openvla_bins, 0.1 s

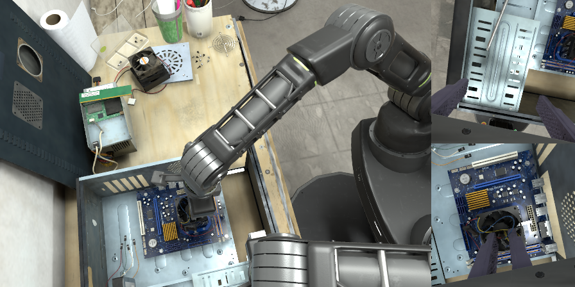R -51 148 804, -13 44 89, -21 -89 41, 19. L 83 249 612, 3 41 91, -18 -89 41, 110. Camera 885, -3 -41 -91

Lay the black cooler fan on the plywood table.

129 126 123 127 126 129 60 128 128 128 128 128 128 255
